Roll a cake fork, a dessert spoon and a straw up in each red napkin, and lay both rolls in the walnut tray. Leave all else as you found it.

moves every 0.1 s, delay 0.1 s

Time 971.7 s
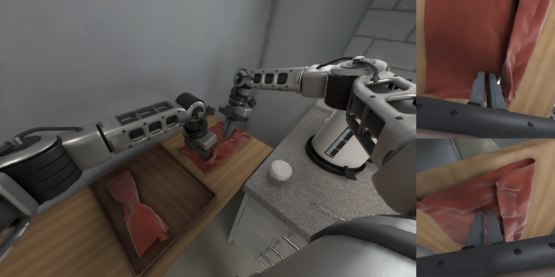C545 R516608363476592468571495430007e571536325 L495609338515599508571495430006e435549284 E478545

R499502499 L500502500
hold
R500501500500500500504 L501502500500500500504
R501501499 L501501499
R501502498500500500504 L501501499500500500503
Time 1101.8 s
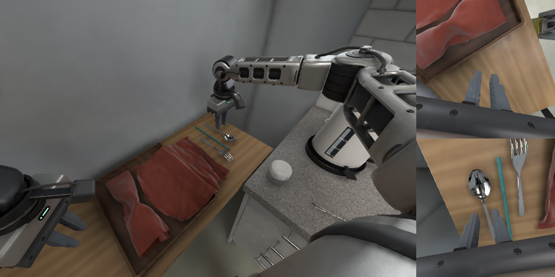C545 R511599367500600500430500429018e569532326 L436585270500600500501500400016e375521233 E478545

hold
R500503500
R500507500
R500511500500500500503
R500514501
R500516501500500500496
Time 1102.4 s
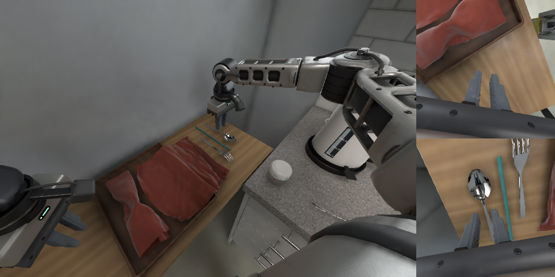C545 R511602368500600500430500429021e568534326 L436585270500600500501500400016e375521233 E478545

R500515501
R500511500
R500507499
R500503500
hold
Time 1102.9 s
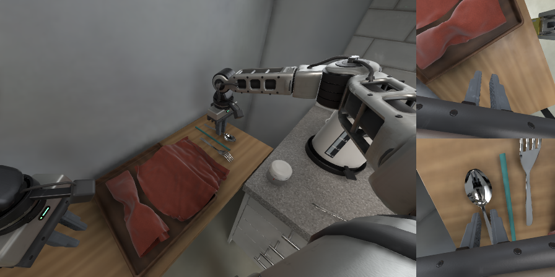C545 R511608368500600500430500429017e568536326 L436585270500600500501500400016e375521233 E478545

hold
R500500500500500500483
hold
hold
hold
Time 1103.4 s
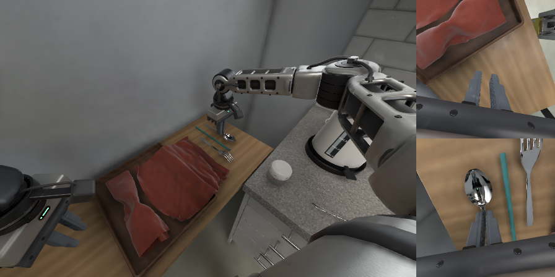C545 R511608368500600500430500429005e568536326 L436585270500600500501500400016e375521233 E478545

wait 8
R500494499
R500487498e501490501
R499480496 Le499498499
R498479493500499499500
R494482487
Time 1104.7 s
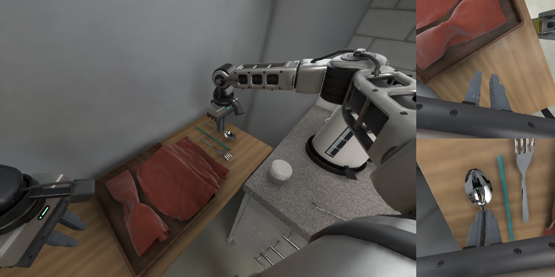C545 R511602366500600500430500429005e569532326 L436585270500600500501500400016e375520232 E478545

R489486481500500500500
R483489476
R477491472
R473493468
R472495466
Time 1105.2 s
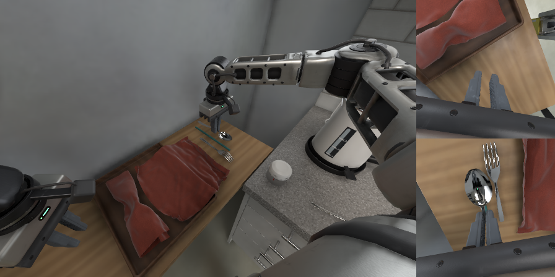C545 R502596354500600501430501428005e567529326 L436586270500600500501500400016e375520233 E478545

R475497466
R477499466
R477500467
R477500468
R475502468
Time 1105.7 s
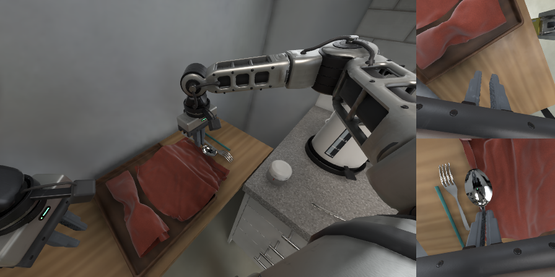C545 R489595336500600501430501428005e558529328 L436586270500600500501500400016e375520233 E478545

R474504467
R476505468
R479506471
R481507475
R484509478
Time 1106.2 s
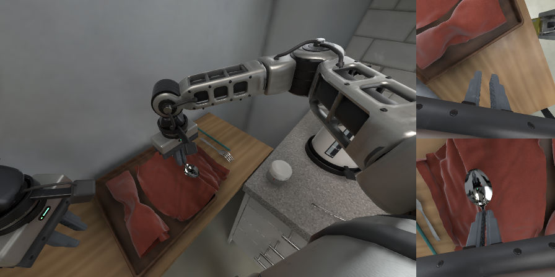C545 R476597319500600501430501428005e545531328 L436586270500600500501500400016e375520233 E478545

R488514482
R493519486
R496518492
R497515496
R498508499
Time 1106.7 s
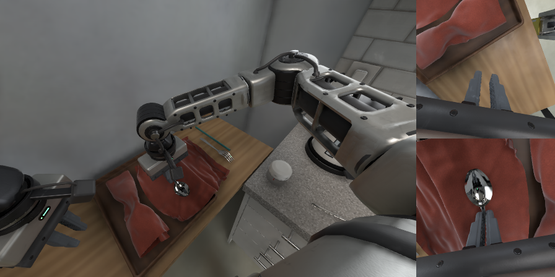C545 R471605311500600500430501428005e539536328 L436585270500600500501500400016e375520233 E478545

hold
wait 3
R501501500
R502502501500500500514
R501501501500500500509
R500500500
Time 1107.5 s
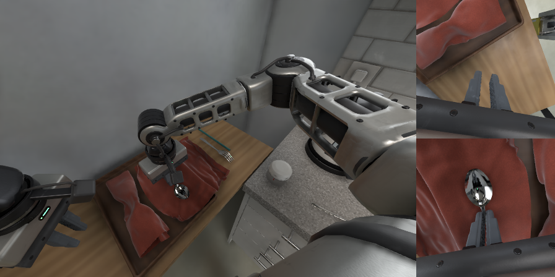C545 R471607311500600500430500428019e539536328 L436586270500600500501500400016e375520233 E478545

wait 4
R500500500500500500505
hold
hold
hold
R500500500500500500505
R500500500500500500497
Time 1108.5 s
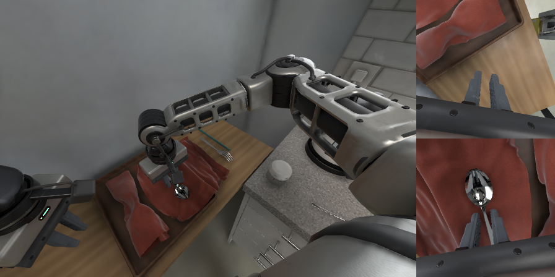C545 R471607311500600500430500428019e539536328 L436586270500600500501500400016e375520233 E478545

hold
hold
R501494500e502492501
R502487501
R503481502
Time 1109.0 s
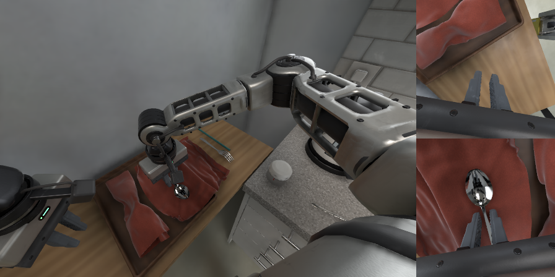C545 R471605311500600501430500428016e540533328 L436585270500600500501500400016e375520232 E478545

R504479503
R510481508499500500500
R517485515
R523489523
R528492528
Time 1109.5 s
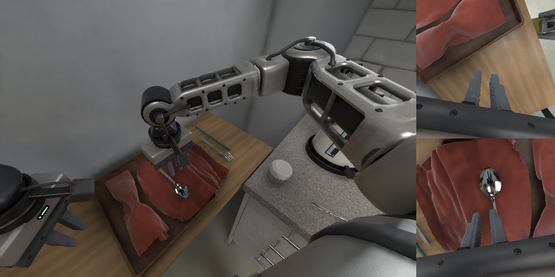C545 R477595316500600500430500428016e549528328 L436585270500600500501500400016e375520232 E478545

R531494529
R531495528500500500506
R528499525
R526504523500500500507
R526507522
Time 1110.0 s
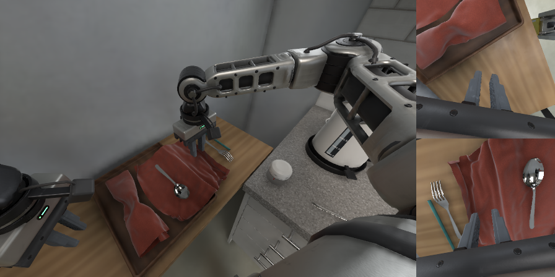C545 R493593331500600500430499428028e566528327 L436585270500600500501500400016e375520232 E478545

R526507521501500499505
R525508519
R522509517e515499495
R517508513e512501496
R511506510e508501497
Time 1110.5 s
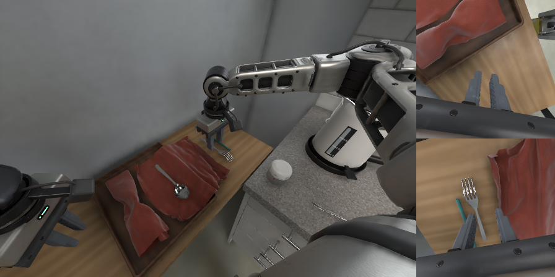C545 R506598341500600500430500428033e575530324 L436585270500600500501500400016e375520233 E478545

R506504505
R501501501500500500506
hold
hold
R500500500500500500497
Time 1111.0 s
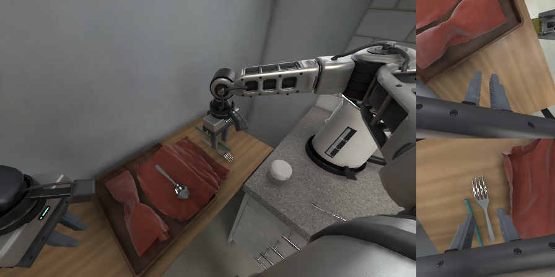C545 R508599343500600500430500428039e576530323 L436585270500600500501500400016e375520233 E478545

hold
hold
R502502499
R504505497500501500500
R506509495
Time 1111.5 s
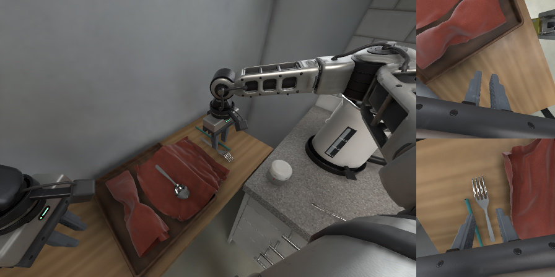C545 R509600343500600500430500428036e577530323 L436585270500600500501500400016e375520233 E478545

R507512495500502500497
R507515496
R505515496
R503512497
R501508499
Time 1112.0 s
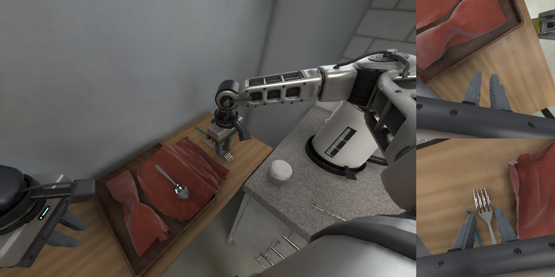C545 R512607340500600500429500430033e579533322 L436585270500600500501500400016e375520233 E478545

R500504499
hold
R500500500
R500500500500500500467
hold
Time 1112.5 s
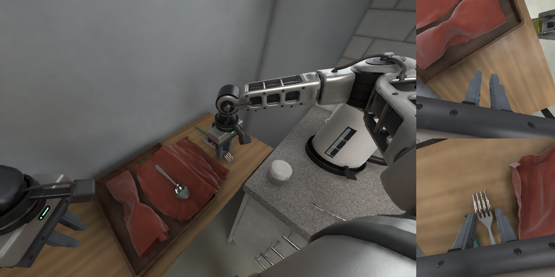C545 R512608340500600500429500430031e579534322 L436585270500600500501500400016e375520233 E478545

hold
hold
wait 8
R500495499
R501489499
R500483498
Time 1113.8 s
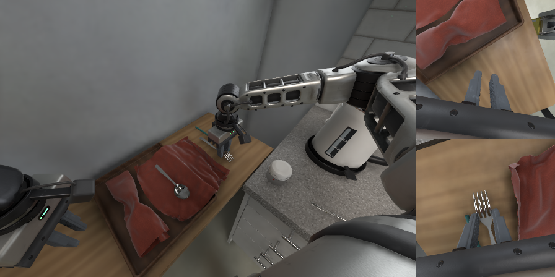C545 R512606340500600500429500430024e580533322 L436585270500600500501500400016e375520233 E478545

R498480497
R494480494499500500500
R490484491
R484486486499500499500
R478488481499501499500
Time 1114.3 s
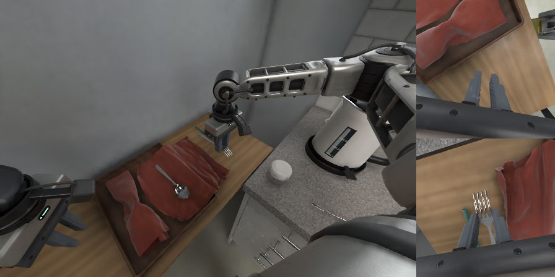C545 R508597336501600499428500430024e577529323 L436585270500600500501500400016e375520233 E478545

R474491478499501499500
R474494476
R475497476499501499500e475495507
R476499478498501499500
R477501478498502499500
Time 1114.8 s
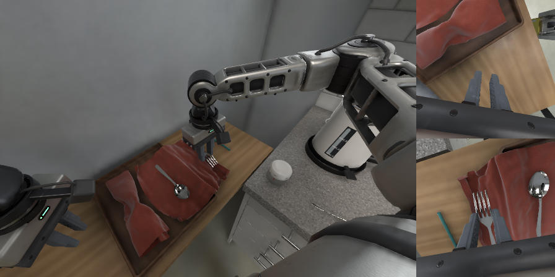C545 R494594323503600497427500431024e564527327 L436585270500600500501500400016e375520233 E478545

R478503478
R478505478499502500500
R478506479499502500500
R480508480499502499500
R482511482
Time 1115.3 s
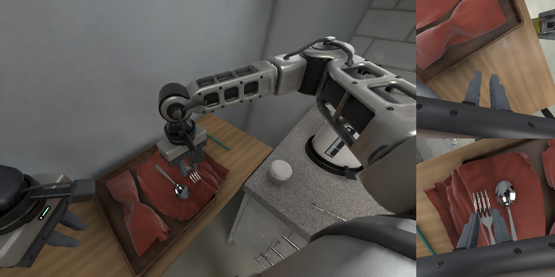C545 R482597311504600495425500434024e550530328 L436585270500600500501500400016e375520233 E478545

R486515486
R489517491
R493515494
R497511496
R499506498
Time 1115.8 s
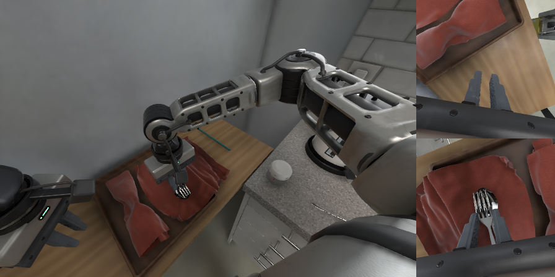C545 R477604306504600495424500434024e543534328 L436585270500600500501500400016e375520233 E478545

hold
hold
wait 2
R500500500500501500515
R500499500500501500507
R500499500500500500500
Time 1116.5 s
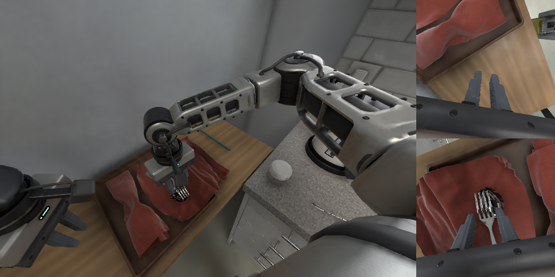C545 R477605306504600494424500435034e543535328 L436585270500600500501500400016e375520233 E478545

hold
hold
hold
hold
hold
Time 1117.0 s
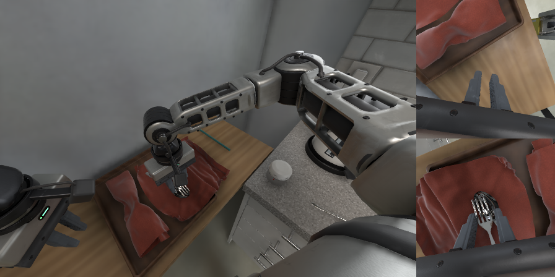C545 R477604306504600494424500435031e543535328 L436585270500600500501500400016e375520233 E478545

R499500500500500500505
hold
R500500500
R500500500500500500497
hold
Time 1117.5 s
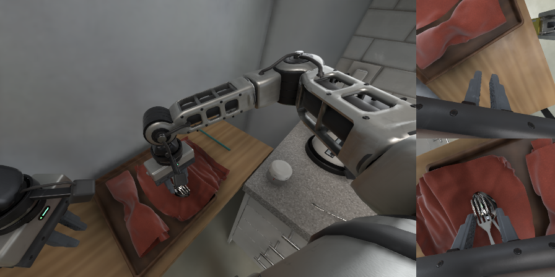C545 R477604306504600494424500435035e543535328 L436585270500600500501500400016e375520233 E478545

R500500500
hold
hold
R500493500
R501485501501499500500
R501481502502498501500
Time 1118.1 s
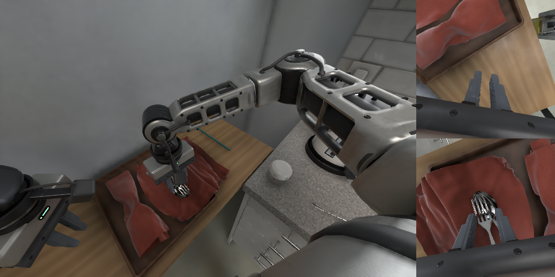C545 R477601306504600495424500434033e543533328 L436585270500600500501500400016e375520233 E478545

R503482504
R507485512501498501500
R511490521501497501500
R515493531501497501500
R517495539501498501500
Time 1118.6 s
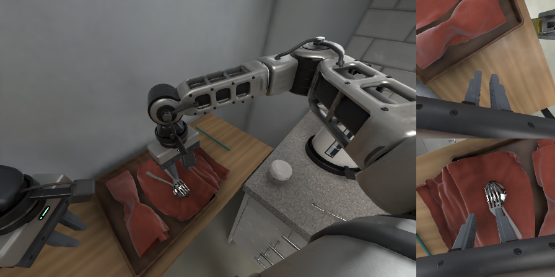C545 R482594315502600498428500431033e551529328 L436585270500600500501500400016e375520233 E478545

R519497542502498501500e524494498
R519499542502498501503
R518499540501498501500
R516499537501499501492
R514502535
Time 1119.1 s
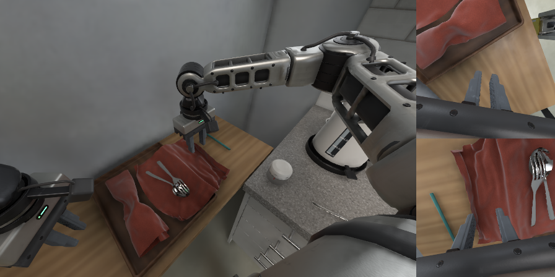C545 R491592337500600500430500429028e562527327 L436585270500600500501500400016e375520232 E478545

R513505534500500500496
R514508534
R514509534501500500497
R512510531
R510510527
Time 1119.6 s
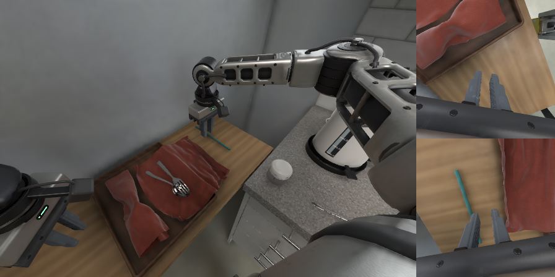C545 R499596356500600500430500429021e564530327 L436585270500600500501500400016e375520232 E478545

R508508521
R506506514
R503503507
R501501502500500500503
hold
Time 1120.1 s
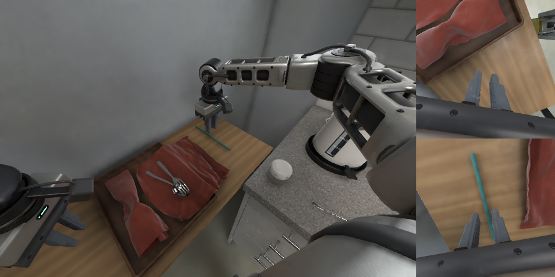C545 R501599363500600500430500429023e563532327 L436585270500600500501500400016e375520232 E478545

R500500500500500500497
hold
hold
R499503500
R499507500
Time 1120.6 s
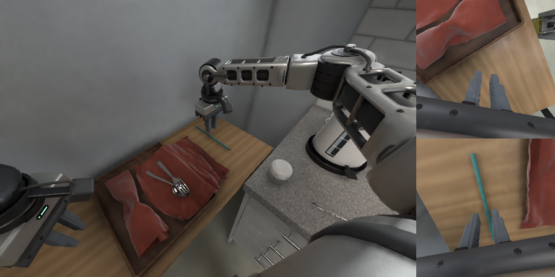C545 R501600363500600500430500429020e563532327 L436585270500600500501500400016e375520232 E478545

R499511500
R499514500500500500503
R499516499
R500516500500499500495
R500511500
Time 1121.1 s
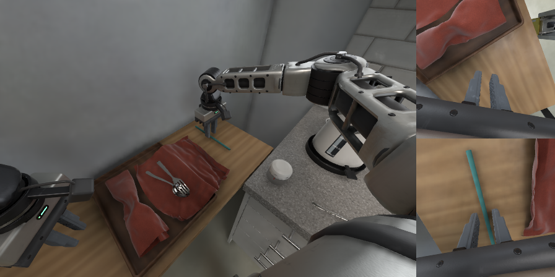C545 R501607363500600500430500428018e562535327 L436585270500600500501500400016e375520232 E478545

R500507500
R500503500
hold
R500500500500501500495
hold
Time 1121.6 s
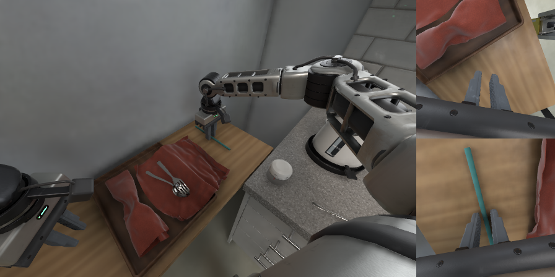C545 R501609362500600500430500428013e561536327 L436585270500600500501500400016e375520232 E478545

R500500500500500500496
hold
R500500500500500500497
hold
hold
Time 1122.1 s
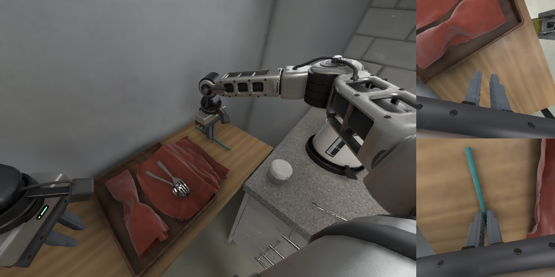C545 R501609363500600500430500429007e561536327 L436585270500600500501500400016e375520232 E478545

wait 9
R500493500
R500486499
R501479499
R501477497
R497479494
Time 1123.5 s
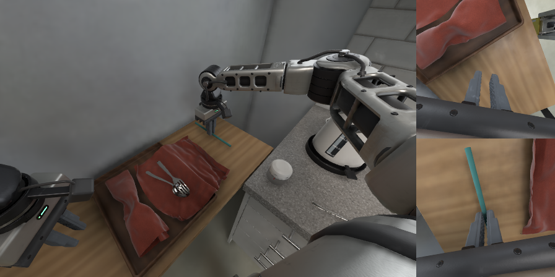C545 R501601362500600500430500429007e563533327 L436585270500600500501500400016e375520232 E478545

R494484490e501489500
R489486482
R484488474
R480491469
R477493467
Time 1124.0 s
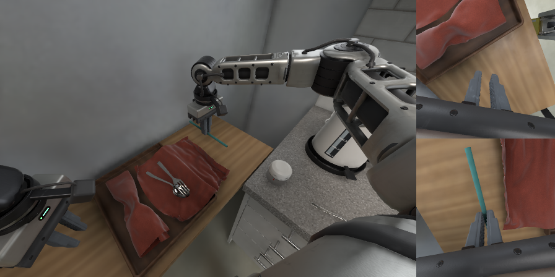C545 R494594351500600500430500429007e562529327 L436585270500600500502500400016e375520233 E478545

R476496467
R476498467
R477500468
R478501468499500499500
R479502468
